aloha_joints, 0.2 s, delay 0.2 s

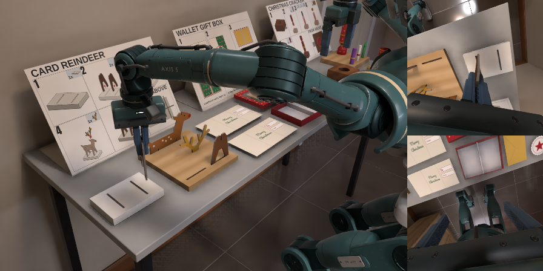R joints 114 17 -66 106 -57 111 -79, 287 -26 278, 0 0 -100, 0 -100 0, 110. L joints -8 120 -10 76 124 -82 139, 368 602 144, -1 0 -100, 40 91 0, 3. Torso joints 244. Base. Camera -265 964 615, 65 -56 -52, -65 -76 1
[-0.135, 2.096, -0.175, 1.330, 2.160, -1.423, 2.426, 0.03, 1.991, 0.294, -1.146, 1.855, -0.993, 1.933, -1.383, 1.00, 0.244, 0.000, 0.000, 0.000]

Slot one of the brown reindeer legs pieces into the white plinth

[-0.343, 2.092, -0.088, 1.066, 2.229, -1.445, 2.543, 0.00, 1.991, 0.294, -1.146, 1.854, -0.993, 1.933, -1.383, 1.00, 0.244, 0.000, 0.000, 0.000]
